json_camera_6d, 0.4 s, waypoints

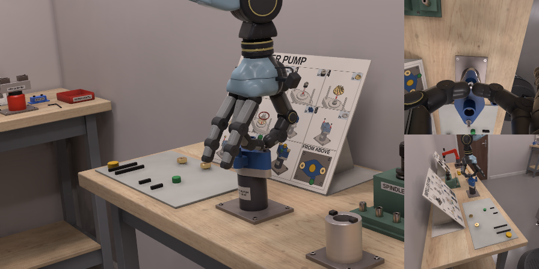R 118 24 1288, 8 97 24, -83 20 -53, 2, tips 0 -14 158, 30 109 169, 0 10 160, -30 109 169. Base. Camera 1334, -8 -97 -24
{"arm": {"position": [0.118, 0.024, 1.288], "rotation": [0.556, 0.154, -0.817, -0.827, 0.200, -0.526], "gripper": 0.002, "thumb": [0.000, -0.014, 0.158], "index": [0.030, 0.109, 0.169], "middle": [0.000, 0.010, 0.160], "ring": [-0.030, 0.109, 0.169]}, "base": [0.000, 0.000, 0.000]}

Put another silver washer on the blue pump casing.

{"arm": {"position": [0.118, 0.024, 1.287], "rotation": [0.556, 0.154, -0.817, -0.827, 0.200, -0.526], "gripper": 0.006, "thumb": [0.000, -0.017, 0.158], "index": [0.030, 0.109, 0.169], "middle": [0.000, 0.013, 0.160], "ring": [-0.030, 0.109, 0.169]}, "base": [0.000, 0.000, 0.000]}
